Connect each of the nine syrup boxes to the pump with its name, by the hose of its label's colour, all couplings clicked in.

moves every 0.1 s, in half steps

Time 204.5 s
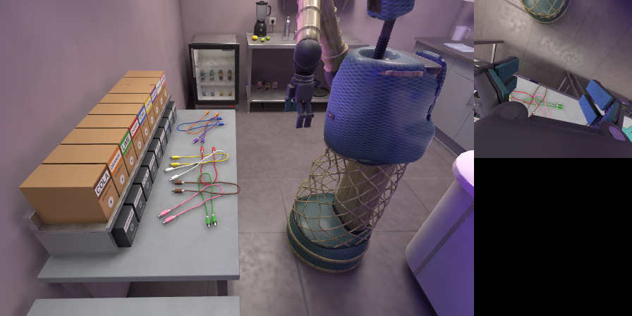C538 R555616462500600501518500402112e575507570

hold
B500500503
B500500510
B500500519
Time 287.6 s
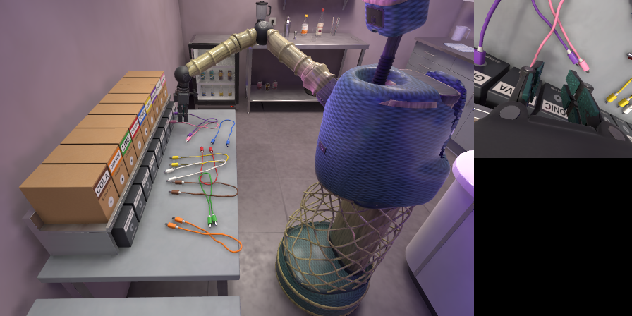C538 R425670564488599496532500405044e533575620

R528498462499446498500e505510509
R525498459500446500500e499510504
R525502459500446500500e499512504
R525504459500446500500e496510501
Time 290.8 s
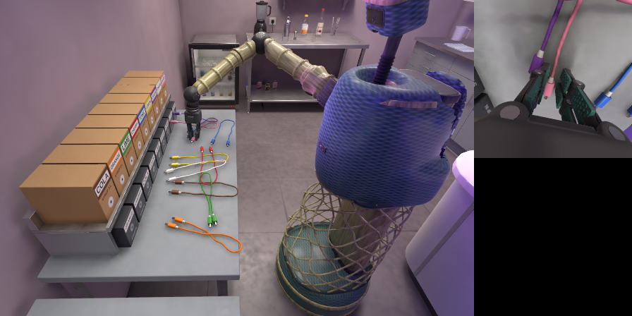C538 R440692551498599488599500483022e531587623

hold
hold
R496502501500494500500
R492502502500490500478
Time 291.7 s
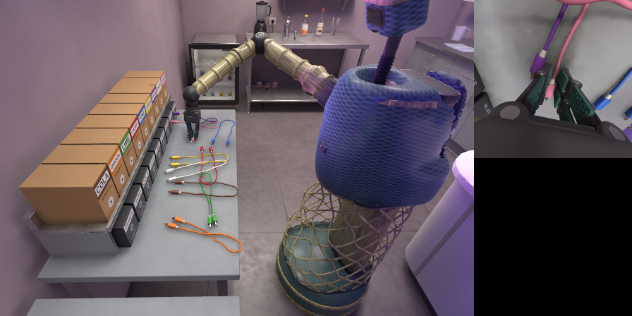C538 R439692552498599488599500487015e530588623

R513466489500504500500
R526428481500510500500
R529394485500524500500e540466519
R525378492500538500500e544466520
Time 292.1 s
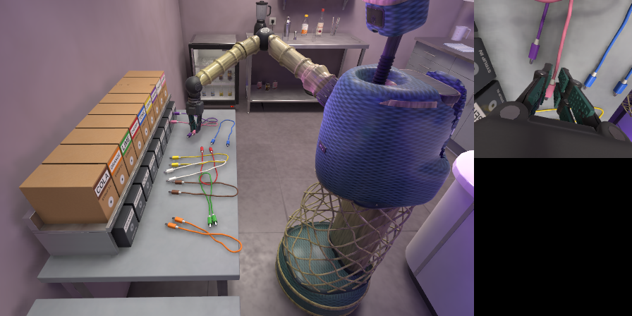C538 R443679550496599488598501478015e536583626

R509372510499544498500e543466518
R496374528499548498500e538468513
R488376542499550498500e535468510
R480378550499552498500e532468507
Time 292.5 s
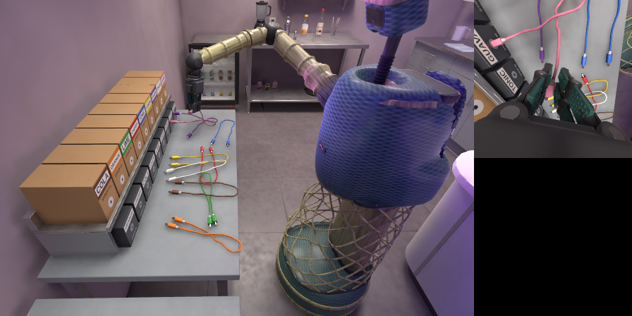C538 R443649557492599489581500441015e546576630

R475386560499552498500e526470502
R470396570502552499500e521472500
R463424587502552499500e515480500
R456456604502552499500e509492501
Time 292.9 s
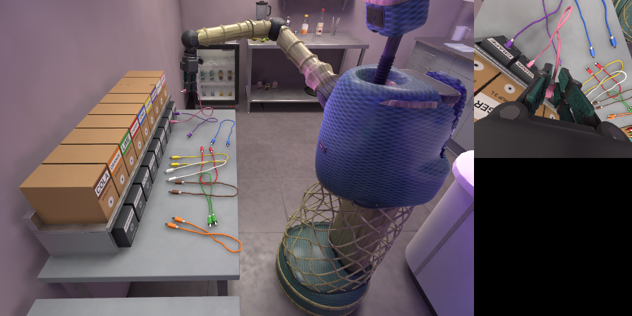C538 R436630574489599493552500415015e551571630

R453504609500552500500e501506504
R454544607500552500500e495516506
R456566600503548501500e489522504
R456570592503544501500e482520497
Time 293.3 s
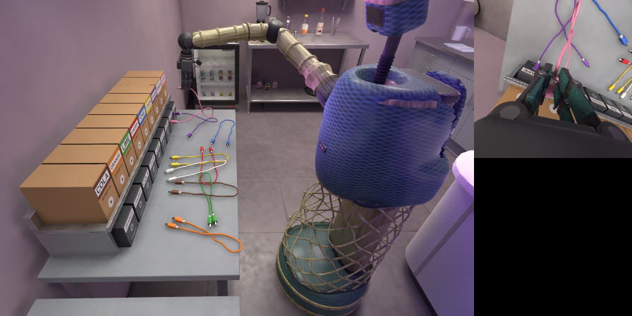C538 R426640597488599497518499402015e550574631

R454564573503534501500e471514488
R451550551503524501500e465508482
R452528521503514501500e461500475
R457510497
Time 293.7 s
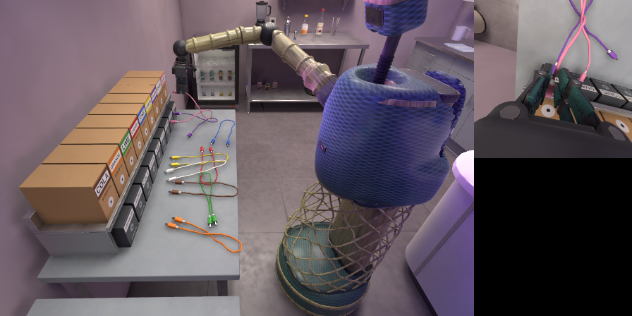C538 R416649607488599499502499400015e542576627

R475500489
R493496492
R501496496
hold
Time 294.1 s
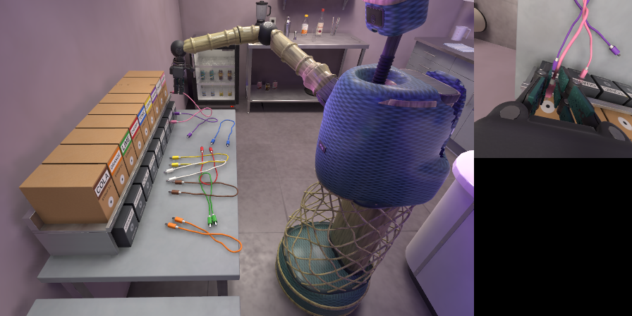C538 R414649605487599500502500400015e539575625

hold
hold
R501502504
R501500504
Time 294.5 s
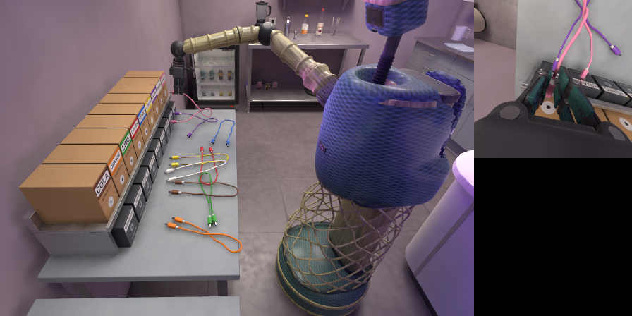C538 R413650606487599500502500400015e539576625

R503498501
hold
R501498497
hold
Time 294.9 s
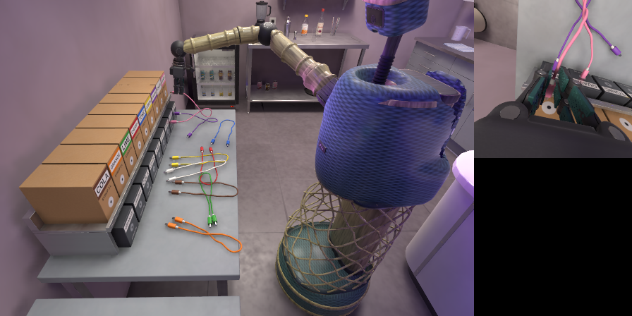C538 R413650606487599500502500400015e539576625

hold
hold
R494498494
R485498486
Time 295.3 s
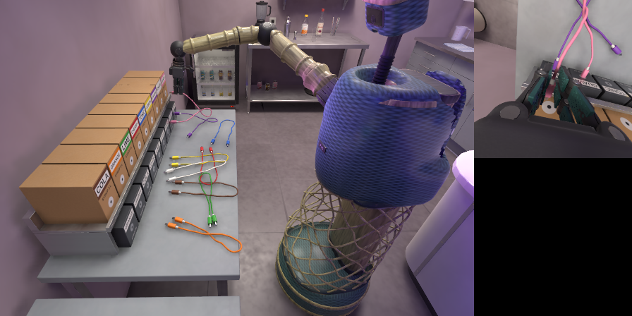C538 R412650606487599499502500400015e538576625

R481500481
R482498483
R487496492
R493498498
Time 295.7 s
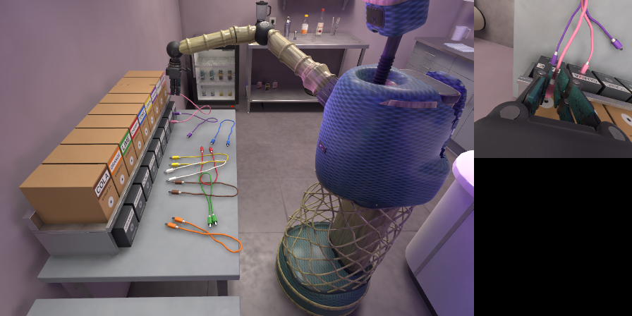C538 R409650603488599500502500400015e534575621

R497500497
hold
hold
R501496497
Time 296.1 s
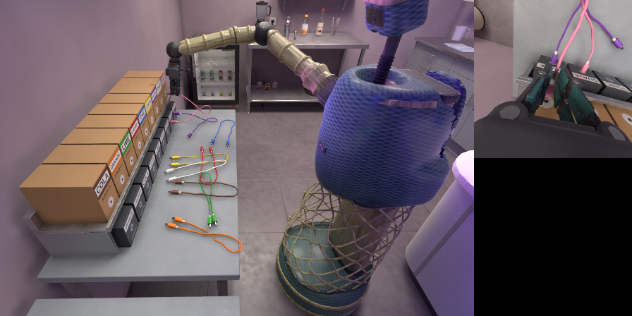C538 R408650603487599500502500400015e534575621

hold
hold
R501498497
R503496497
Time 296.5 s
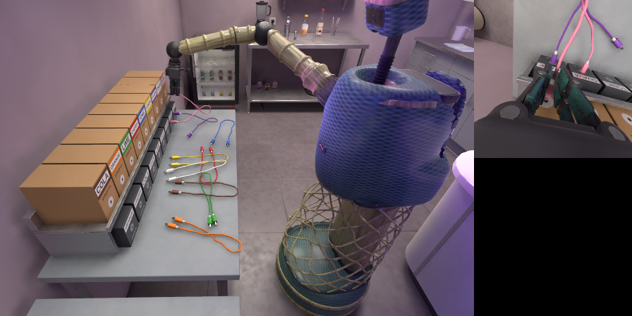C538 R408650603487599500502500400015e534575621

hold
hold
hold
hold
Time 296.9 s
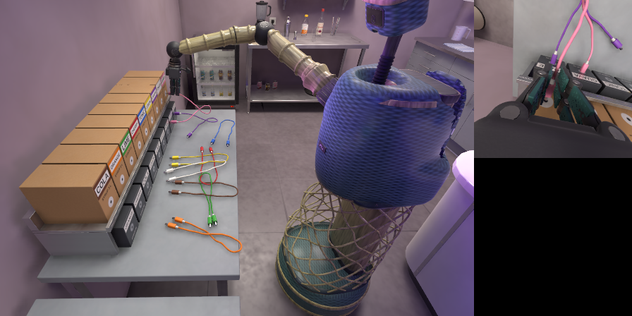C538 R409650603487599500502500400015e534574621

R497498499
R495498497
R493498498
R493498498
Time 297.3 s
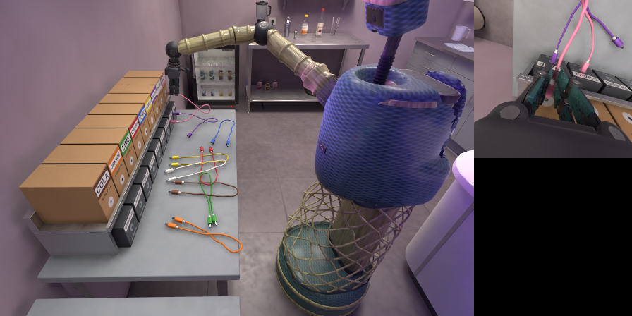C538 R407650603487599500503500400015e533574620

R493498498
R491498497
hold
R495500497501500502500
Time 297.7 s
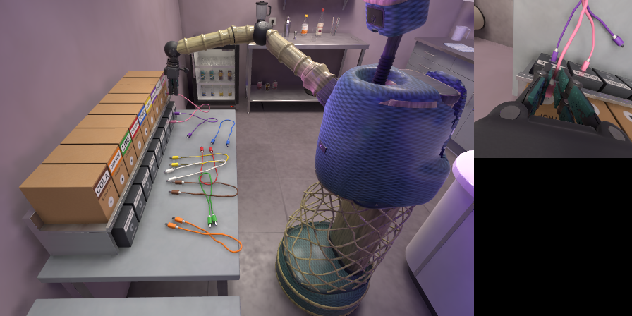C538 R406649603488599500502500400015e532574619

hold
hold
hold
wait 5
R493498498
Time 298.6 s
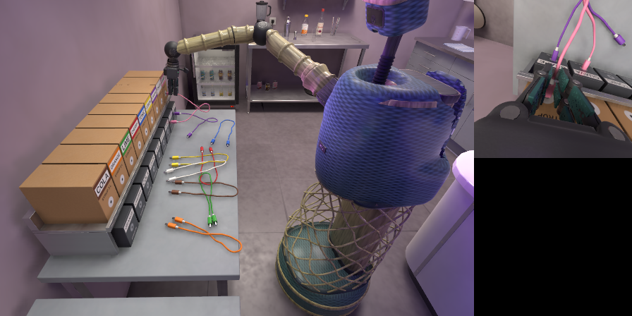C538 R406650603487599500502500400015e532574619

R487498498
R483500499
R478500497
R476500497e487508492
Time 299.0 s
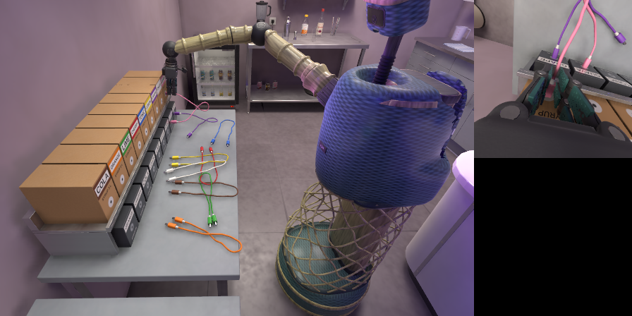C538 R404649603489599500503500400015e529574617

R478500497
R480500498499500504500
R483500499
R491500499
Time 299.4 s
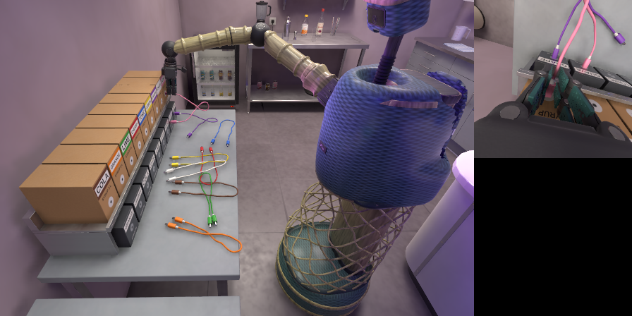C538 R404649603489599500503500400015e528575616

R497502499
R499500498
hold
hold
R497500499501500502513
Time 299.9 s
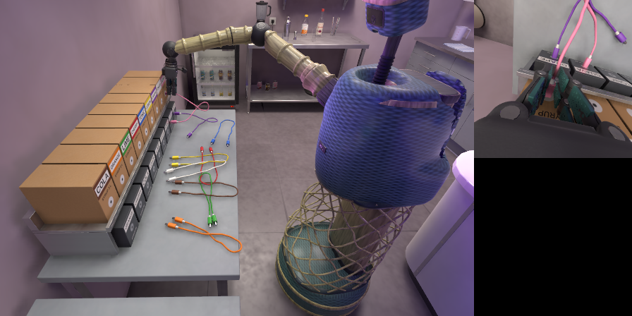C538 R404650603488599500503500400015e529575617

hold
hold
hold
hold
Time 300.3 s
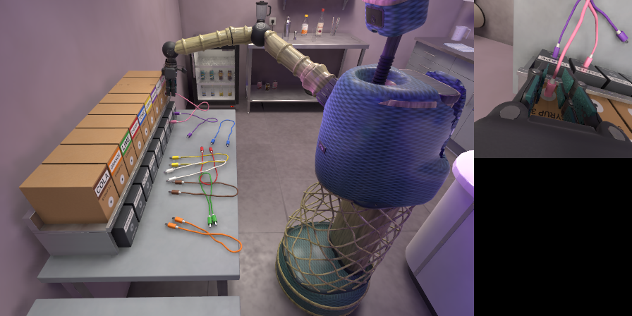C538 R403650603487599500503500400028e529575617

hold
R501498497
hold
R501498497
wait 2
R501498496
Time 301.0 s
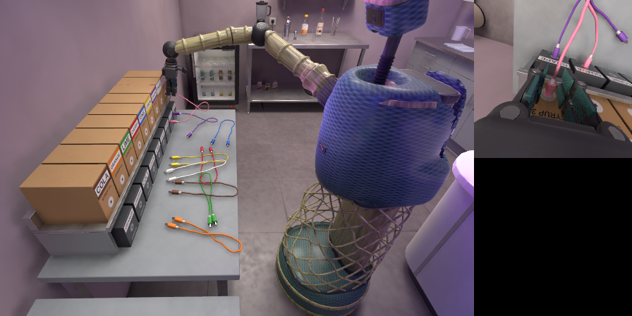C538 R403650603487599500503500400028e530575617

R498498492
R498498494
hold
hold
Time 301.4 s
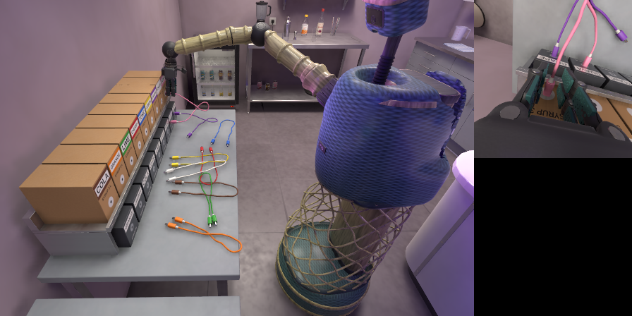C538 R403650602487599500503500400028e529575617

R502498499500500500472
hold
hold
hold
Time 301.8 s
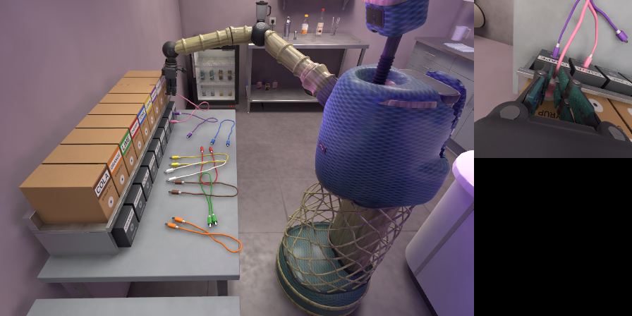C538 R403650603487599500502500400015e529575617

hold
hold
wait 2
R484498495
R471498495
